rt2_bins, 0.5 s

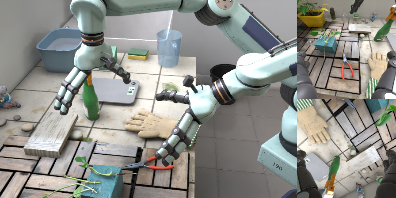R 607 -584 180, 5 -1 -100, 99 10 4, 152, tips 0 -119 156, 15 117 161, -15 117 161. L 538 -373 170, 64 -50 -58, -59 -80 4, 152, tips 0 119 156, 15 -118 160, -15 -118 160. Camera 935 111 694, -50 -65 -57, -80 61 0

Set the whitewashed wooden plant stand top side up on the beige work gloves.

0 147 118 108 129 126 79 0 128 128 128 128 128 128 128 128 128 134 90 110 119 97 108 0 128 128 128 128 128 128 128 128 128
